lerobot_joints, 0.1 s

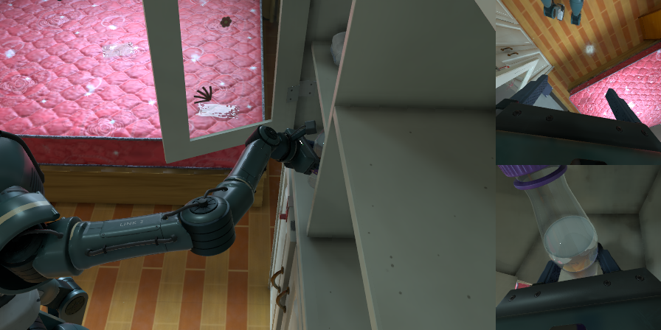R joints 103 43 -115 75 -136 51 82, 716 -372 108, 78 -34 -52, -40 -92 0, 60. L joints 164 23 -137 65 150 -115 26, 387 229 443, 0 0 -100, 0 100 0, 110. Torso joints 449. Camera -11 -801 932, 50 48 -72, 71 -70 3
{"right_j1.pos": 103.2, "right_j2.pos": 42.5, "right_j3.pos": -115.5, "right_j4.pos": 75.1, "right_j5.pos": -136.5, "right_j6.pos": 51.2, "right_j7.pos": 81.8, "right_grip.pos": 54, "left_j1.pos": 164.0, "left_j2.pos": 22.7, "left_j3.pos": -137.4, "left_j4.pos": 64.5, "left_j5.pos": 149.5, "left_j6.pos": -115.1, "left_j7.pos": 26.1, "left_grip.pos": 100, "t1.pos": 449.4}

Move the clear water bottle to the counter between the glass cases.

{"right_j1.pos": 106.2, "right_j2.pos": 48.4, "right_j3.pos": -116.1, "right_j4.pos": 90.5, "right_j5.pos": -140.8, "right_j6.pos": 58.8, "right_j7.pos": 87.7, "right_grip.pos": 48, "left_j1.pos": 164.1, "left_j2.pos": 22.7, "left_j3.pos": -137.4, "left_j4.pos": 64.4, "left_j5.pos": 149.5, "left_j6.pos": -115.2, "left_j7.pos": 26.1, "left_grip.pos": 100, "t1.pos": 448.6}
